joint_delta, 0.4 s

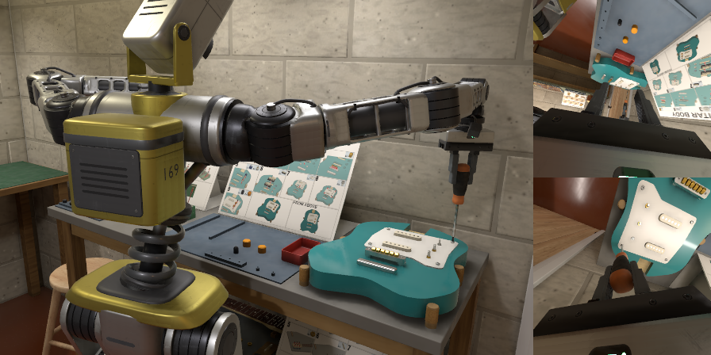R joints 109 62 -112 52 -80 92 148, 480 -550 222, 0 0 -100, -35 94 0, 29. L joints 105 57 -99 124 -58 48 -33, 359 59 265, 0 -71 -70, 100 0 0, 46. Torso joints 471. Base. Camera -687 -487 503, 90 34 -26, 36 -93 1

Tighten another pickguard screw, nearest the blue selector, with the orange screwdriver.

R499501501501500499550471 L500499500500500500500500 B500500500
